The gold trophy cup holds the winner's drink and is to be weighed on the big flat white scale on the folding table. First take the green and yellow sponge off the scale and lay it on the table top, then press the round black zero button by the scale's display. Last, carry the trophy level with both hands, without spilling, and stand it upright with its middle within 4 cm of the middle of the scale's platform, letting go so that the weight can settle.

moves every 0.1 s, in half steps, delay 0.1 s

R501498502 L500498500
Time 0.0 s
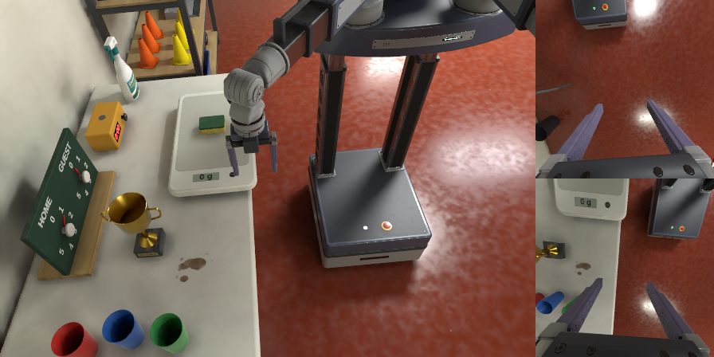C552 R483674391500600500600500509080e496611412 L655674327500600500600500509080e653611352

R492498508498504499500 L488498497498502499500
R476498520496512499500 L468498487494508500500
R457498536494522500500 L442496478490514499500
R440498552492530500500 L415496470485518500500
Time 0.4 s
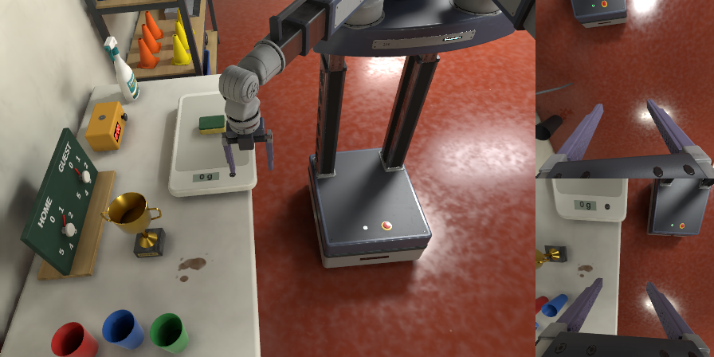C552 R479674394500600498600500503080e494611415 L651674325500600497600500505080e650611352

R433498562491534502500 L399494468484520500500
R432496566491536502500 L394494471483522501500
R436496567491536502500 L393494472483522501500
R438496568491534504500 L394492477484522504500
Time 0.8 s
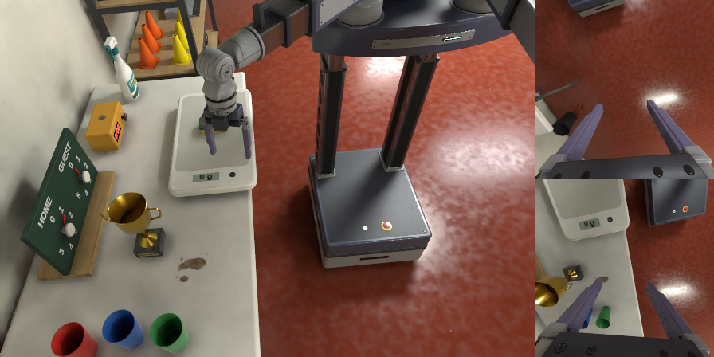C552 R465673407499600491597499478080e484611428 L629673318499599486599500490080e633611352

R441496571493534504500 L393492481484520504500
R445496572493534504500 L393490483484520504500
R447494572493534504500 L391488488484522504500
R450494575492532506500 L392488493484520506500
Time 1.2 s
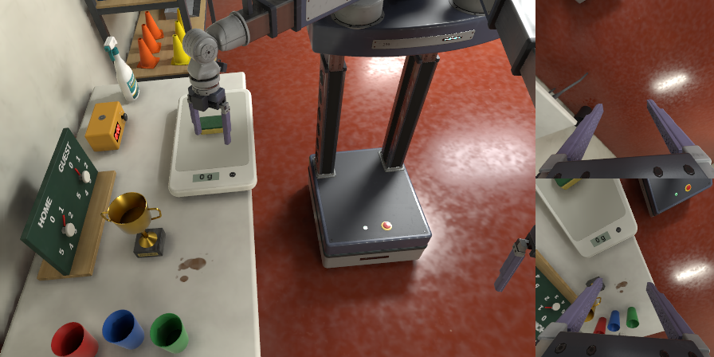C552 R452673422494599486589499454080e477611444 L606671314494597475597500474080e616611354

R451494578494532507500 L393488497484520506500
R455494579494532507500 L392488499486520506500
R458494577494532507500 L393486503486520506500
R462494579496532507500 L392486507486520506500
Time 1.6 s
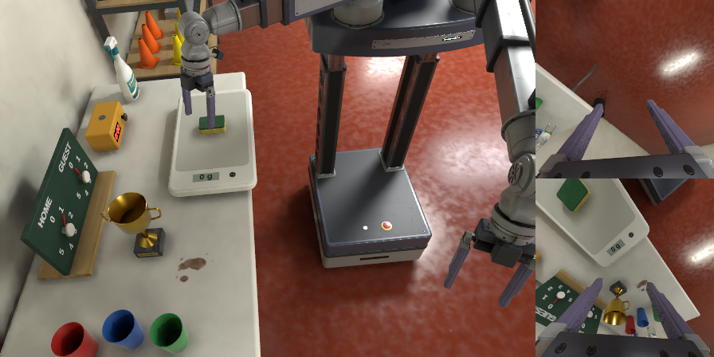C552 R441672438486598483575499434080e473611459 L582669313486593466592500460080e599611358

R464494583496532507500 L391484511487520509500
R468492585496532507500 L392484514487518509500
R471492583496530507500 L395484519487518509500
R474492586496530507500 L392482522487520509500
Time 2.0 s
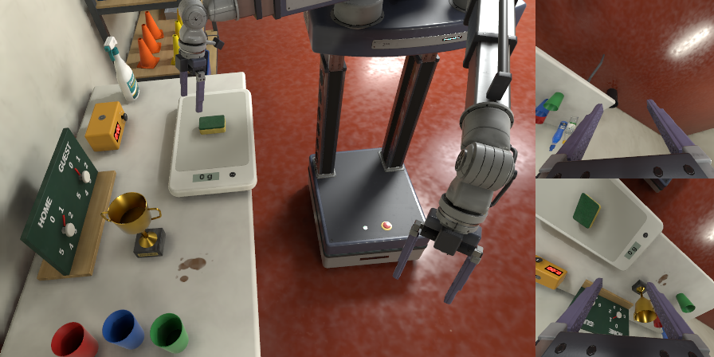C552 R434671456478596484557499418080e471611473 L558666315476589460585500448080e584611363

R478492587498532508500 L395482525487520509500
R480492586498532508500 L396482529489518509500
R484492587498530508500 L397482534489518509500
R487492590498530508500 L397480536489518509500
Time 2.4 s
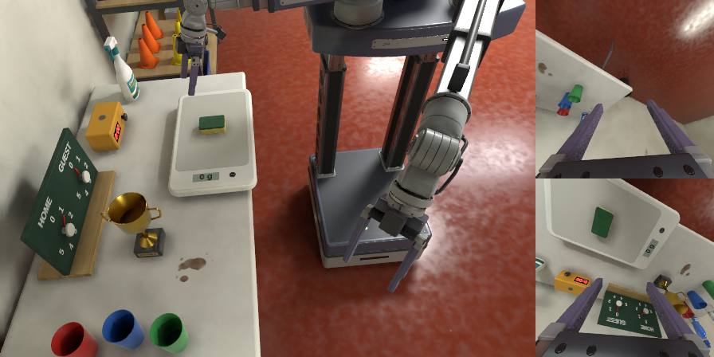C552 R428670475469594487537499407080e472611486 L535663321465583457577500436080e570611369

R492490589500530508500 L399478541490518512500
R494490588500528508500 L403478542490518512500
R499490579500526508500 L415480538491516510500
R501492565500522506500 L430484535494514507500
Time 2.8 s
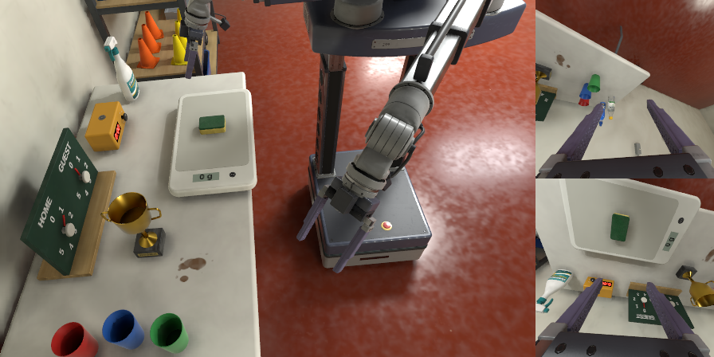C552 R426669494462592493517499401080e475611498 L513659330453577456568500427080e557611377

R501494542501514504500 L454488524496510505500
R501496517
R503498503500502500500
L502498499
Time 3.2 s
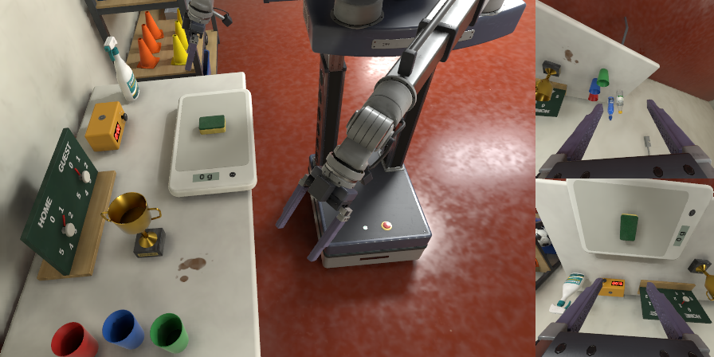C552 R426668501460591496508500400080e477611503 L505657334449574457564500423080e551611381

hold
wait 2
L504498499
hold
hold
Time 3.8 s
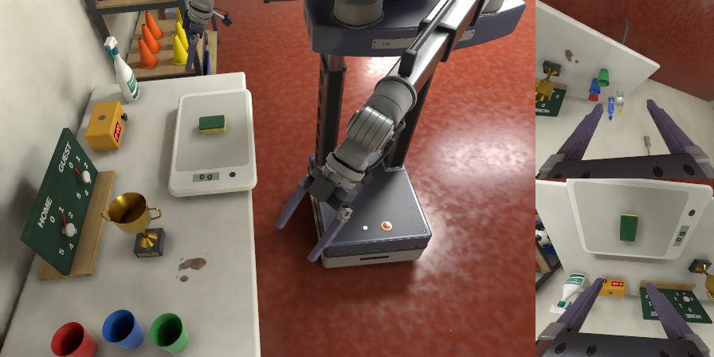C552 R426668501460591496508499400080e477611503 L505658334449574457564500423080e551611381

hold
R502500501 L502500501
R502506501e498510499 L502506501e502510501
R502516501e498520499 L502516499e500520500
R502528499e498530499 L502528499e500530500
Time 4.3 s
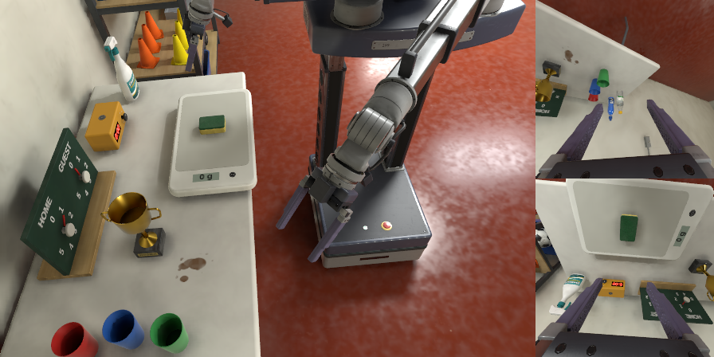C552 R426670501460591496508499400080e477613503 L505659334449574457564500423080e551613381

R502536499e498538499 L502536499e500538500
R502544499e496542499 L502544501e498542499
R502552501e492544500 L502552501e497544497
R502554501e490546499 L502554501e495546496
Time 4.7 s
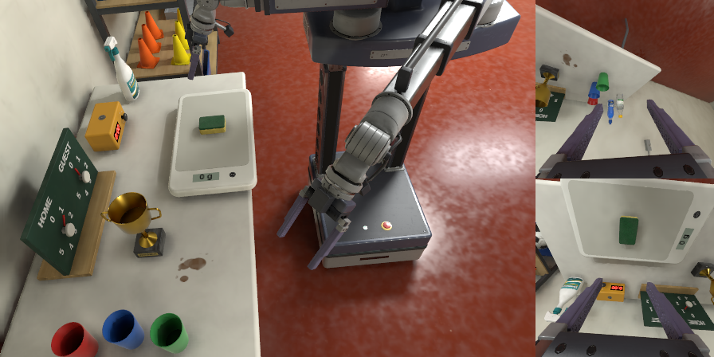C552 R426678501460592496508499400080e477619503 L505667334449575458564500423080e551619381

R500554500e494544498 L502552499e497544497
R502554499e496544499 L502552499e499544498
R502552499e498544499 L504550499497500503500e500544500
R502550501e500544500 L504548501e500544500
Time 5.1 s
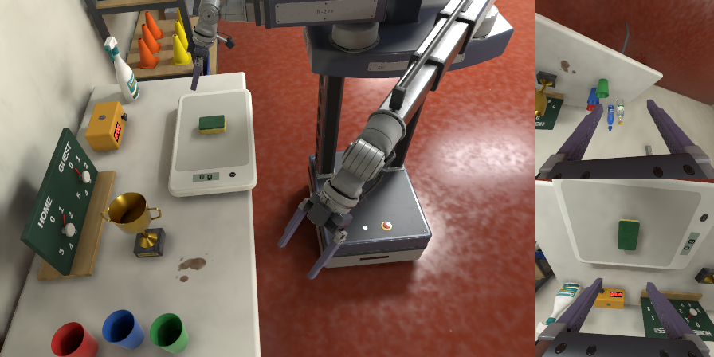C552 R426688501462592497508500400080e475629503 L505678334450576458564500423080e551629380

R502550501e498544499 L502548501e500544500
R502550501e498544499 L502548501e498544499
R502550499e498544499 L502548501e498544499
R502554499e496544499 L502552499e497544497
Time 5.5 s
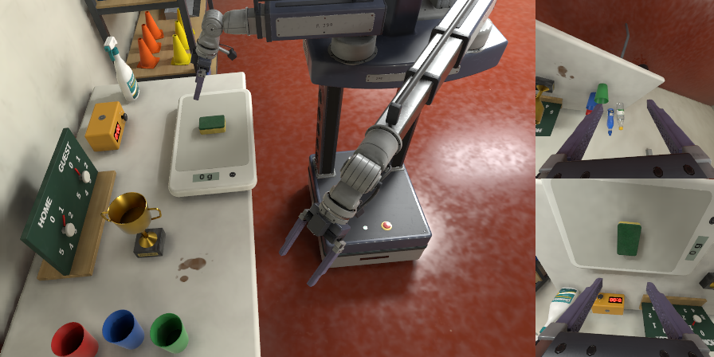C552 R426698501461592497508500400080e476639503 L505688334450575458564500423080e551639381

R502554501e496544499 L502552499e497544497
R500552500e498544499 L501550498e498544499
R502552501e498544499 L502550501e498544499
R502550499e500544500 L502548501e500544500
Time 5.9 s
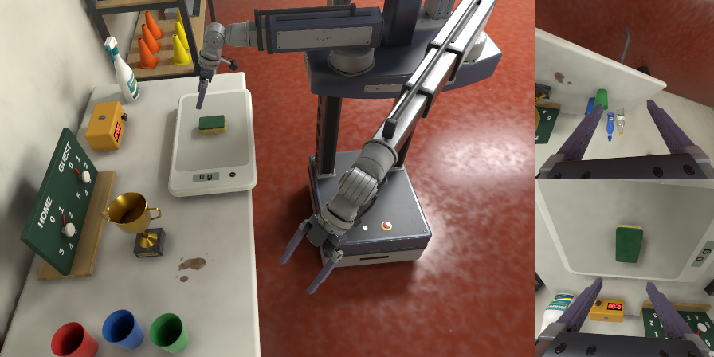C552 R426708501461592497508500400080e475649503 L505698334450576458564500423080e551649381

R502550499e500544500 L502548501e500544500
R502552501e498544499 L502550501e498544499
R502550501e498544499 L502548499e498544499
R502552501e498544499 L502550499e499544498
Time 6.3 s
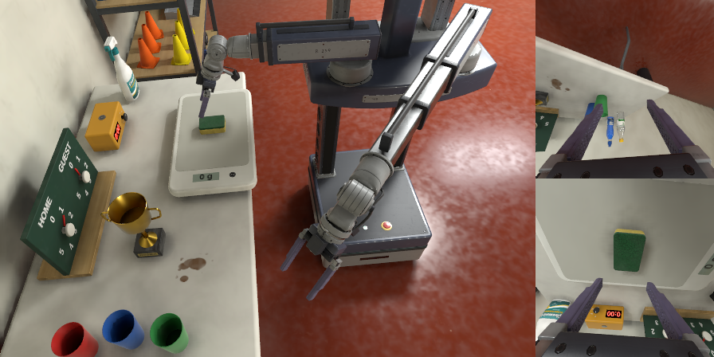C552 R426720501461592497508500400080e476662503 L505709334450575458564500423080e551662381

R502550499e498544499 L502548499e500544500
R502544501e502544499 L502542501e501544502
R502532501e506538500 L502532501e505538505
R502520501e502524501 L502518501e501524502
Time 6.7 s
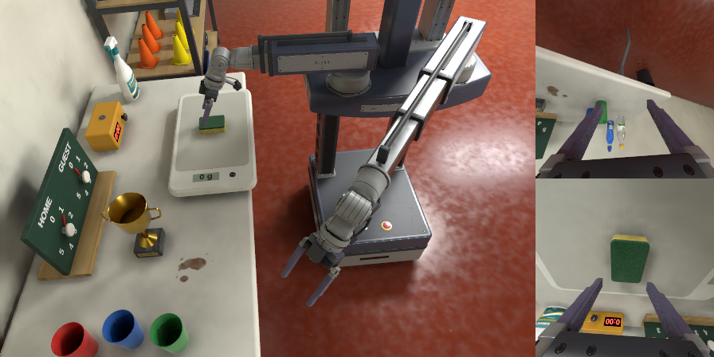C552 R426728501460592496508500400080e476669503 L505717334449575457564500423080e551669381

hold
hold
hold
hold
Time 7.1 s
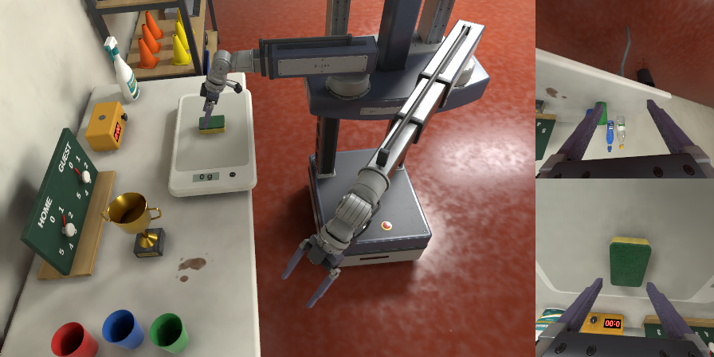C552 R426730501460591496508499400080e477672503 L505719334448574457564500423080e552672381

L502500499
R501506498e498508499 L502508499e499508498
R501520498e498524499 L502522501e500524500
R502536501e498536499 L500536500e500536500
R502540501e500544500 L500540500e500544500
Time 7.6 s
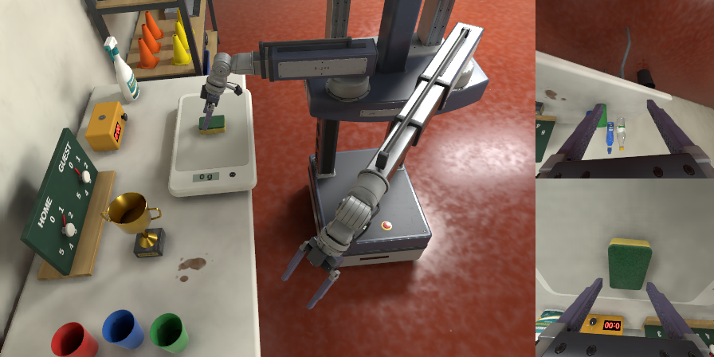C552 R426733501460591496508499400080e477674503 L505722334449574457564500423080e552674381

R502534501e500538500 L502534499e500538500
R502520499e500522500 L502520501e500522500
hold
L502498501
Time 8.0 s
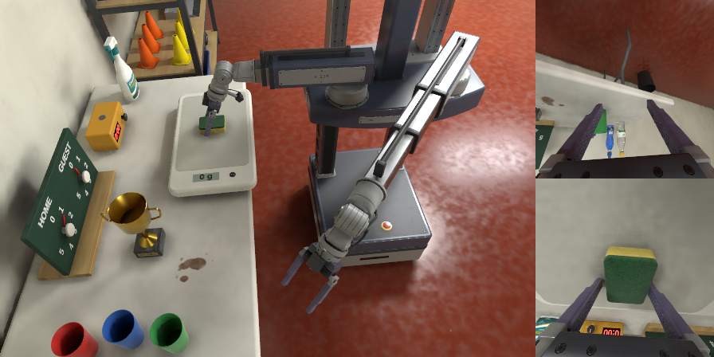C552 R426740501460591496508499400080e477682503 L505729334448574457564500423080e552682381

hold
hold
R499496498502498501469
R499496496
hold
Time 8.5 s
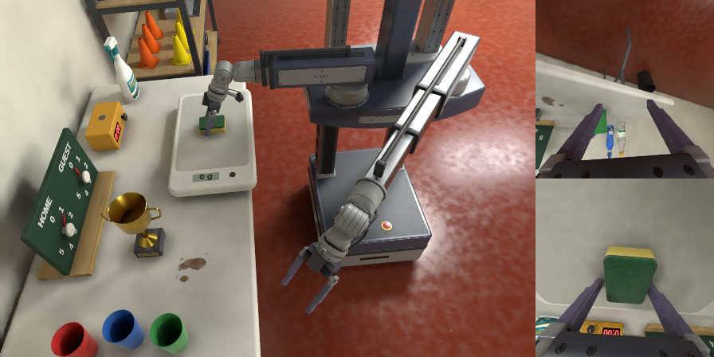C552 R426739501460591497508500400080e476682503 L505728334449574457564500423080e552682381

R501498498
hold
hold
hold
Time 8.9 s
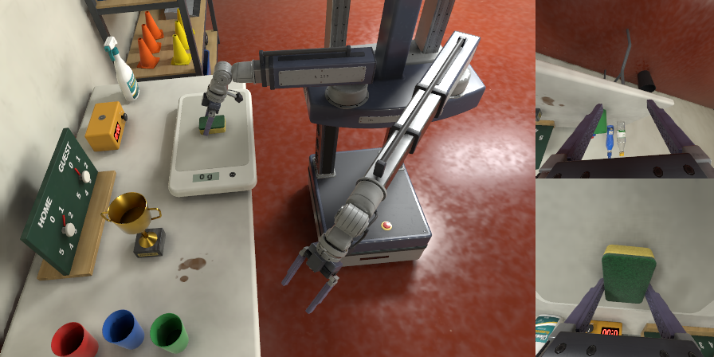C552 R426739500460591497509500400059e476682503 L505729334449574457564500423080e552682381

hold
hold
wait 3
R502496499
hold
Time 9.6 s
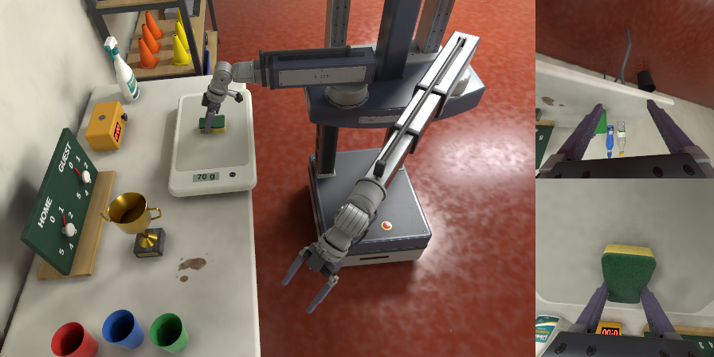C552 R426739500460591497509500400050e476682503 L505729334449574457564500423080e552682381

hold
R502496501
hold
R500496500 L500498500
R486490498500500508500 L493496504
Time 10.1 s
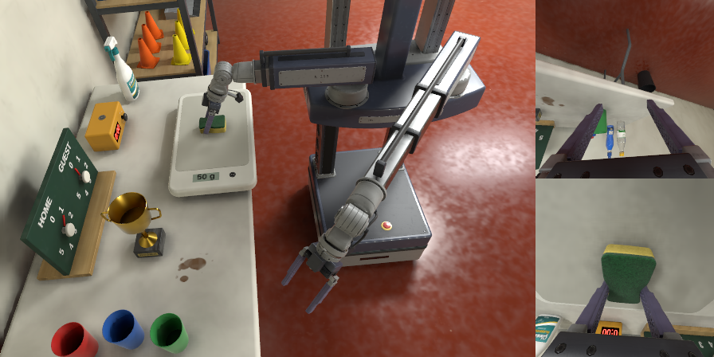C552 R426739500459591497509500400050e476682503 L505729334449574457564500423080e552682381

R469482493498500516500 L485496510499502502500
R451470482497498526500 L475496516499504502500
R441460467497498532500 L467496520499504502500
R451458437498496531500 L463496521499504502500
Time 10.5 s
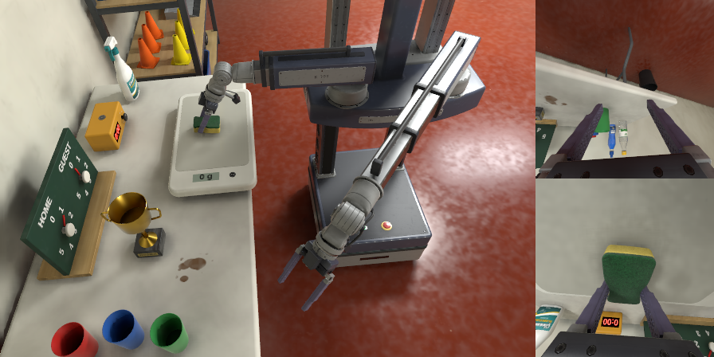C552 R419736499450586495509500400050e476682502 L502728336447574458563500422080e549682383

R469464410497496524500 L465496521499506502500
R493476398498494514500 L464494523
R511486393498494506500 L464494523498504501500
R523494394499494502500 L464494523498504501500
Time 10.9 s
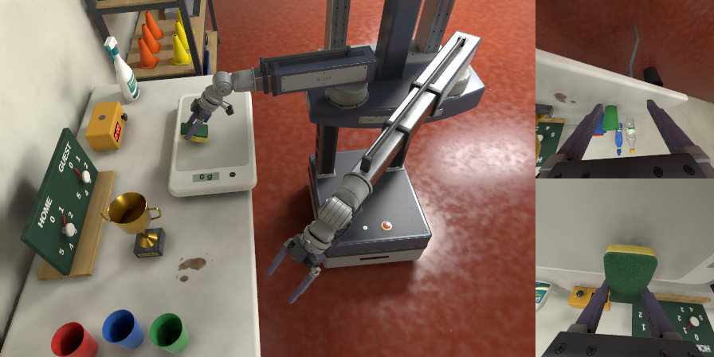C552 R412730481436576492512500401050e477682490 L494728341445573459560500420080e543682386

R528498393499492502500 L464496525499506502500
R533498397500492500500 L466496524499506502500
R537500398498492499500 L466494526499504502500
R539498397499494498500 L463494527499504502500
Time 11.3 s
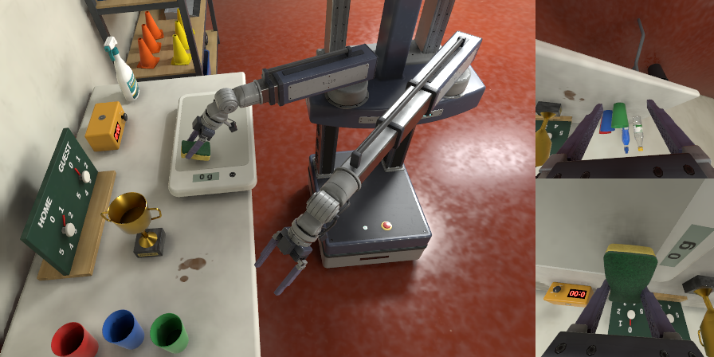C552 R417730459436576490517501401050e481682475 L486727346443572460557500418080e538682390

R542500400499494498500 L466494526499504502500
R546500403501492498500 L466494526499506502500
R550502404501492496500 L465494528499506502500
R551510406501494490500 L468494526499504502500
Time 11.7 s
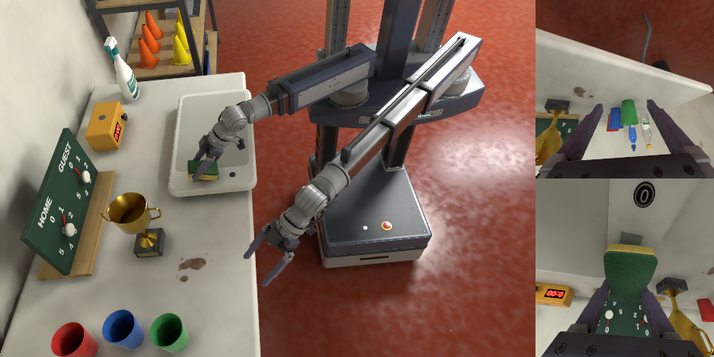C552 R426730437437577487521501402050e487682459 L478727351441571462554500416080e532682394

R553518407502494484500 L467494528499504502500
R551528421505496476500 L470494527499504502500
R549534437507496469500 L475494524499504502500
R540530455506498471500 L480494519
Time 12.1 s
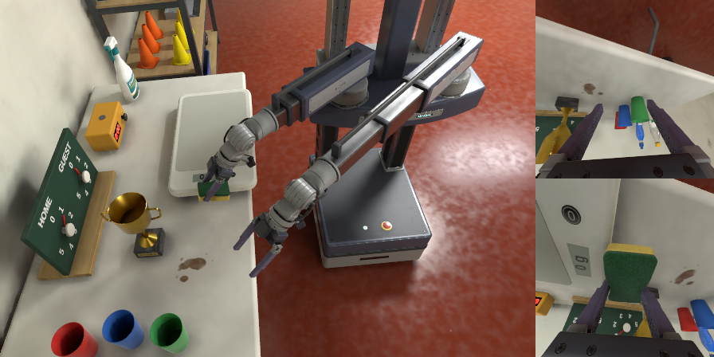C552 R438735416449585487525500403050e488682440 L470726358439570463552500414080e526682399

R527520470506498479500 L486494513499502502500
R517508484503498488500 L494496507
hold
hold
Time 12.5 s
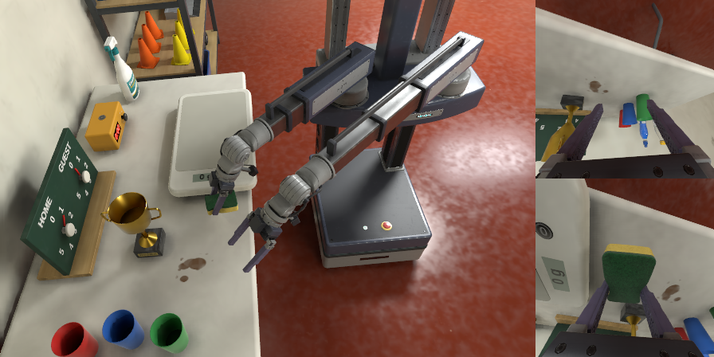C552 R443739411460591490526500404050e486682435 L467726360438569464551501414080e524682400

hold
hold
hold
R502502501 L502502501
R502516501e498518499 L502514501e498518499
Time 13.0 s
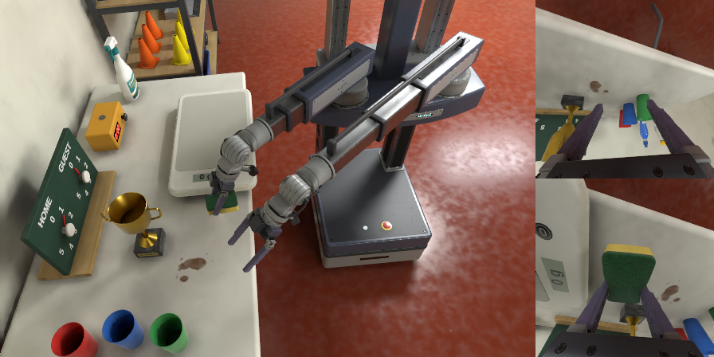C552 R443739411461591489526500404050e486682435 L467726360438569464550501414080e524682400

R502532501e498534499 L502532501e498534499
R500544500e494542498 L500546500e497542497
R500548500e494546498 L501550498e495546496
R502546501e496546499 L502546501e498546499
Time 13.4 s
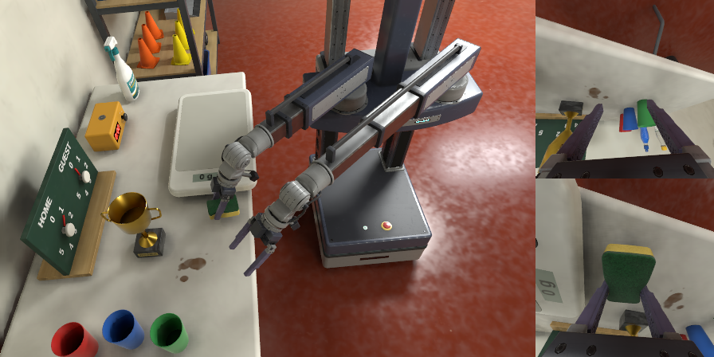C552 R443747411461591489526500404050e486688435 L467733360438570464550501414080e524688400

R502534501e500538500 L502532501e501538502
R502516501e500518500 L502514501e502518501
hold
hold
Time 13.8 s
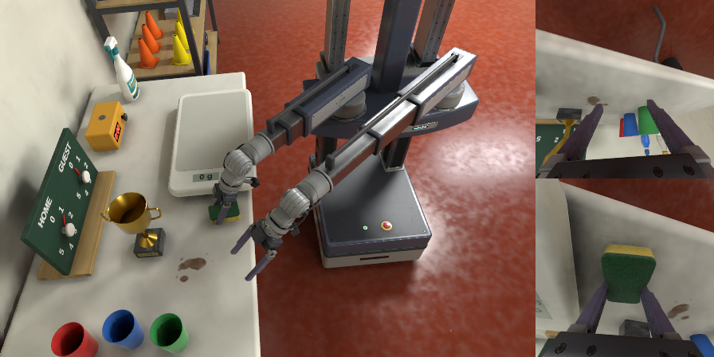C552 R443753411461591489526500404050e486696435 L467740360438569464550501414080e524696400

hold
hold
R502496501500500500528
R504496501
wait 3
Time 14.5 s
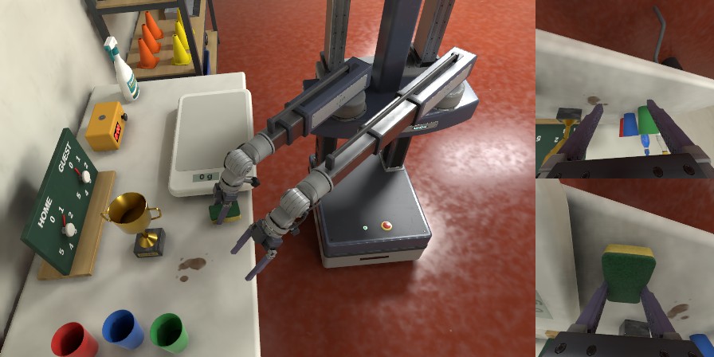C552 R443753411461591489526500404050e486696435 L467739360438569464550501414080e524696400

hold
hold
hold
L502496501
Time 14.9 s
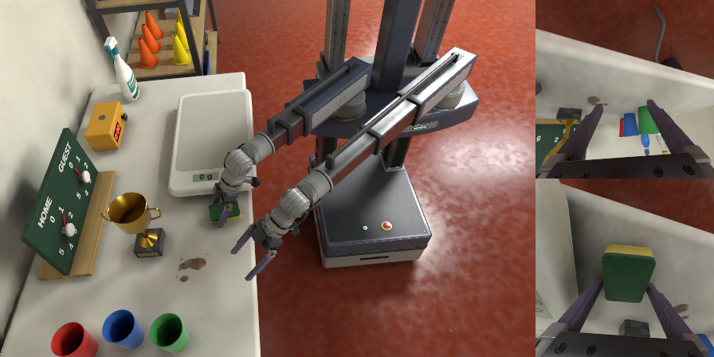C552 R443753411461591489526500404078e486696435 L467739360438569464550501414080e524696400

R502486501e498488499 L502486501e498488499
R502472501e498474499 L502472501e498474499
R502460501e498464499 L502462501e498464499
R502462501e498466499 L502464501e498466499
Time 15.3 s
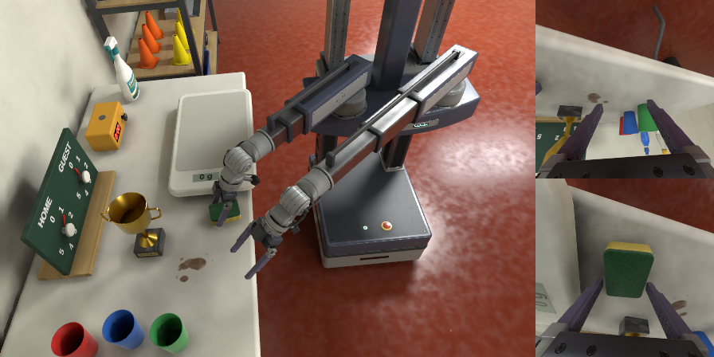C552 R443750411461591489526500404078e486693435 L467736360438569464550501414080e524693400

R501476498e498478499 L502476501e498478499
R501490498
hold
hold
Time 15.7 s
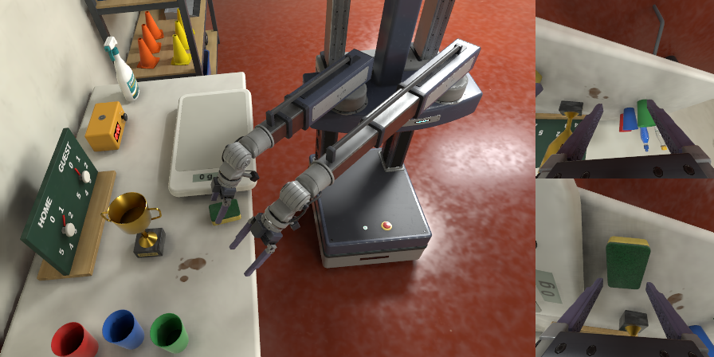C552 R443746411461591489526500404078e486688435 L467732360438569464550501414080e524688400

hold
R493490502498498508500
R485480502496496515500
R474468503491492525500
R468460502489488530460
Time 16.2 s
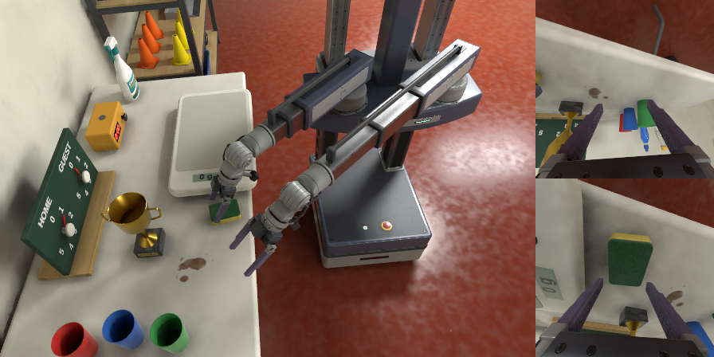C552 R442745411456589487528500404078e487689437 L467732360438569464550501414080e524689400

R474458503489482530460
R482460503491476526460
R487470509493470519500
R491480516495464509460
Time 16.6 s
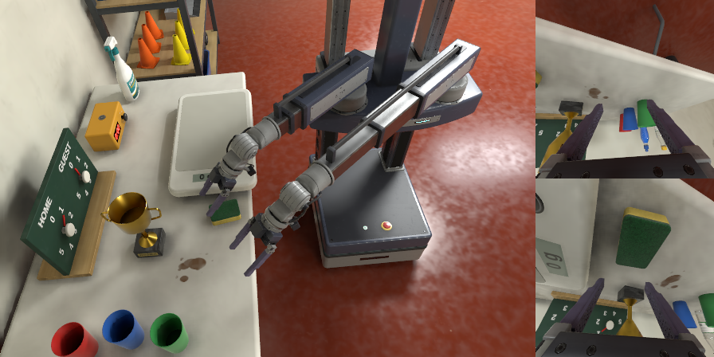C552 R436737412441577474540500408070e491689445 L467732360438569464550501414080e524689400

R494486521496462505460
R497488526497462503460
R502490532497462503460
R507492533498460501462
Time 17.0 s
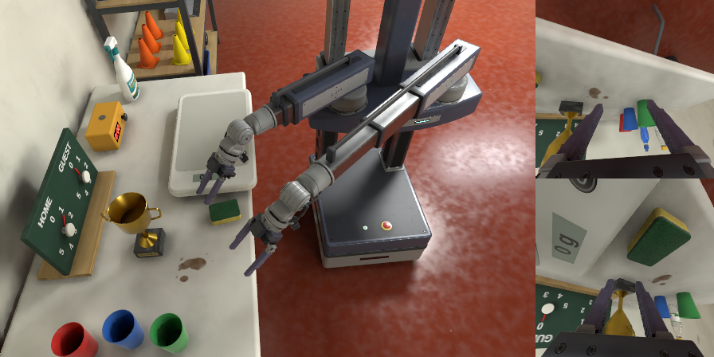C552 R434734416447573457563500422038e488689457 L467732360438569464550501414080e524689400

R514492533499460502500
R520494533499462502500
R527496530500462500500
R532496528500460500500
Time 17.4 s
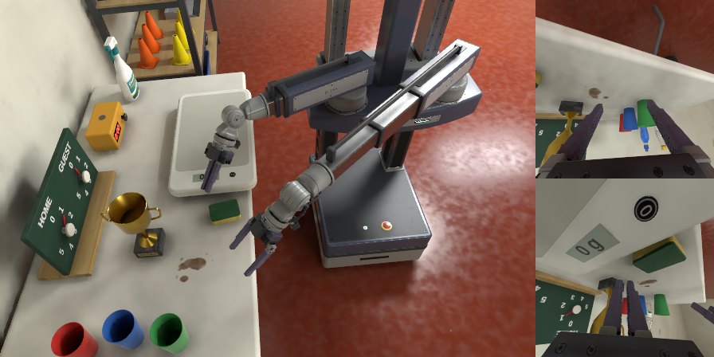C552 R436733423460571442582500443003e484689470 L467732360438569464550501414080e524689400

R536498529502460501500
R537502531504462499500
R542504537504462499500
R543506539506462500500
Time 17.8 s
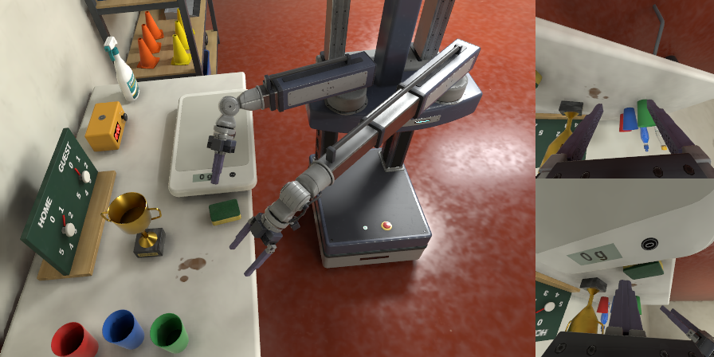C552 R443734430479572434595500469000e481689479 L467732360438569464550501414080e524689400

R545508541509462498500
R540510542509462498500
R531508538509470498500
R524506527506478500500
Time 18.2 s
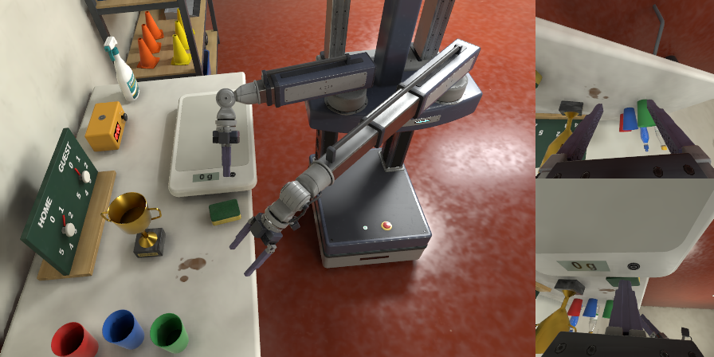C552 R452736438498575434600500497000e478689486 L467732360438569464550501414080e524689400

R515502514
hold
hold
hold
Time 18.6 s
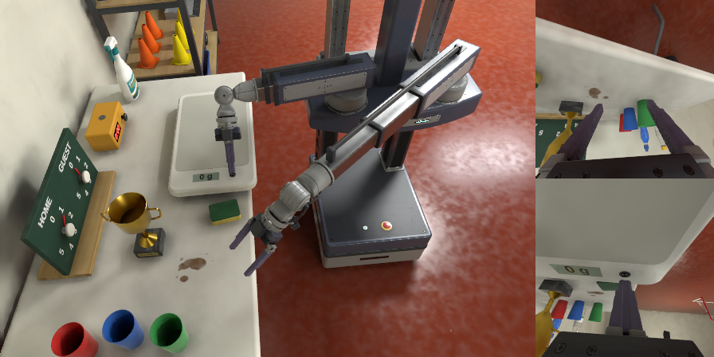C552 R455737442504577436600500507000e477689487 L467732360438569464550501414080e524689400

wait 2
R500500500504498501500
R500504500506498502500
R501506498508500500500
R502508499508500500500
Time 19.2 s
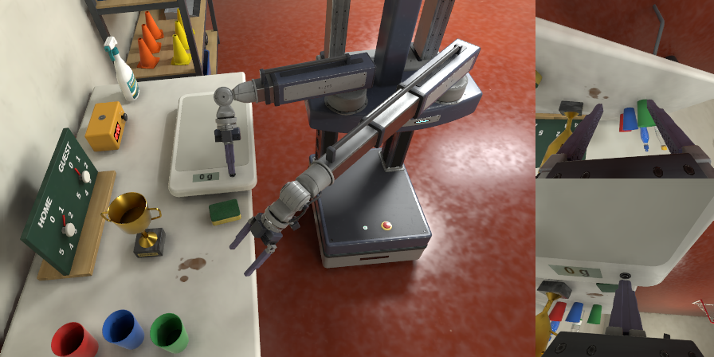C552 R455738442505579439600500507000e477689486 L467732360438569464550501414080e524689400

R502506499508500500500
R502506501508500502500
R501506498508500502500
R502508501508500500500
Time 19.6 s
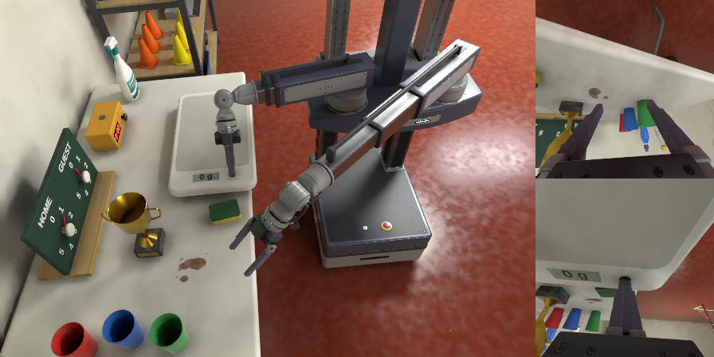C552 R455740442504582442600500507000e477689484 L467732360438569464550501414080e524689400

R502498501500500500500
hold
hold
hold
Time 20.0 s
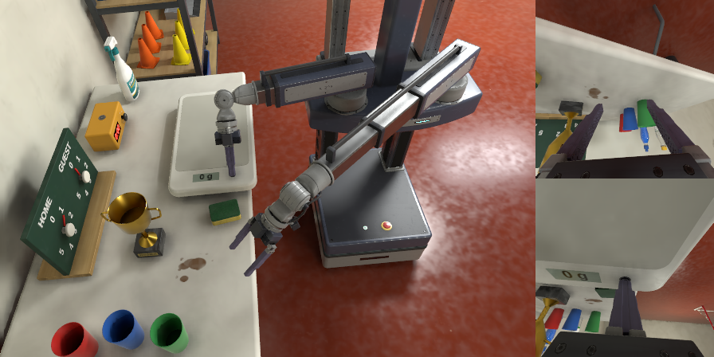C552 R455740442504582442600500507000e477689484 L467732360438569464550501414080e524689400

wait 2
R502488499494500500500
R502480501486500498500
R502472501482500499500
R502470501482500499500
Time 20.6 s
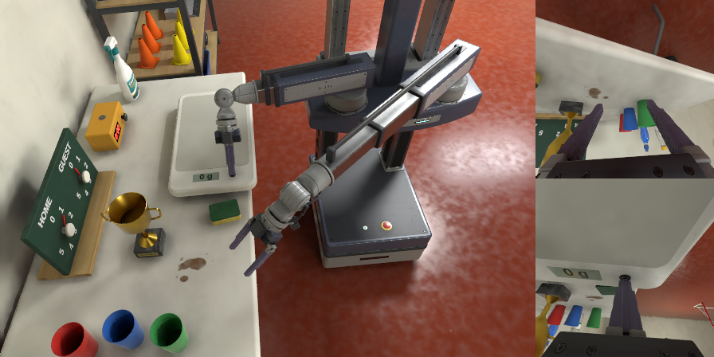C552 R455738442504579439600500507000e477689486 L467732360438569464550501414080e524689400

R502478501488500499500
hold
hold
hold
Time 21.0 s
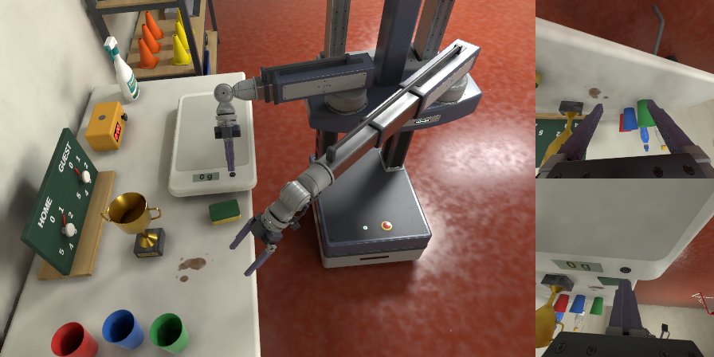C552 R455735442505573432600500507000e477689489 L467732360438569464550501414080e524689400

R485492486498506501540 L483488508498498506460
R467488470494512500540 L462478518495496511460
R446484454492518500540 L439464531491494518460
R431482443490524499540 L424452541489492524460
